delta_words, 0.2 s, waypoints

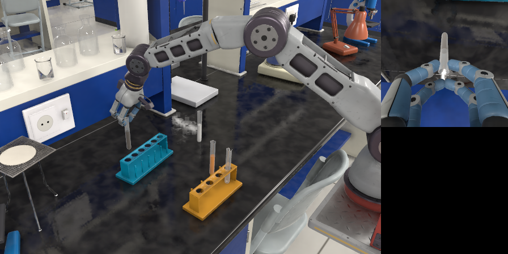R -230 631 1101, -34 91 22, -52 1 -85, 10, tips 18 -13 146, 18 13 145, -18 6 142, -18 -6 142. Base. Camera 1655, 0 52 86, 100 0 0

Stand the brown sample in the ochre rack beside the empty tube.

R up 1 close 10t500533479i500457468m500464472r500536472 B500500500
